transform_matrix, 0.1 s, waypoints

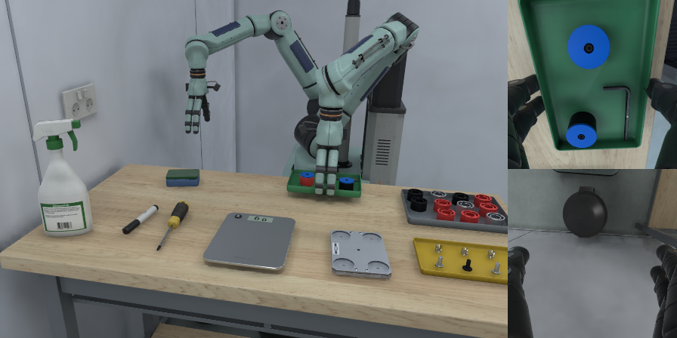R 527 71 70, 0 0 -100, 0 100 0, 152, tips 0 -92 177, 15 90 178, -15 90 178. L 7 496 42, 0 0 -100, 0 -100 0, 124, tips 0 76 176, 15 -70 178, -15 -70 178. Camera -28 1621 496, 20 -91 -36, -98 -21 0
right matrix: -1.000 0.000 0.000 0.527 0.000 1.000 0.000 0.071 0.000 0.000 -1.000 0.070; gripper: 0.152; thumb: 0.000 -0.092 0.177; index: 0.015 0.090 0.178; middle: -0.015 0.090 0.178
left matrix: 1.000 0.002 0.003 0.007 0.002 -1.000 0.003 0.496 0.003 -0.003 -1.000 0.042; gripper: 0.124; thumb: 0.000 0.076 0.176; index: 0.015 -0.070 0.178; middle: -0.015 -0.070 0.178

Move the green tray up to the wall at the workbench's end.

right matrix: -1.000 0.000 0.000 0.528 0.000 1.000 0.000 0.071 0.000 0.000 -1.000 0.070
left matrix: 1.000 0.003 -0.004 0.012 0.003 -1.000 0.002 0.498 -0.004 -0.002 -1.000 0.064; gripper: 0.109; thumb: 0.000 0.053 0.178; index: 0.015 -0.052 0.179; middle: -0.015 -0.052 0.179
